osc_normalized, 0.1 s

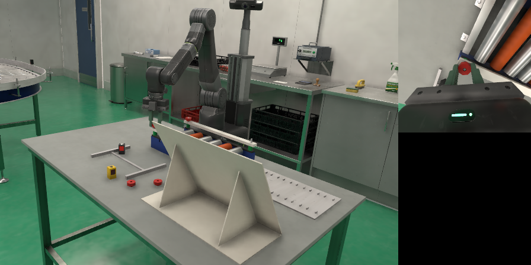R 503 54 115, 0 0 -100, -50 87 0, 29. Base. Camera 1420 1218 569, -68 -66 -31, -71 71 6

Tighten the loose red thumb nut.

[0.000, 0.000, 0.000, 0.000, 0.000, 0.000, 0.20, 0.000, 0.000, 0.000]
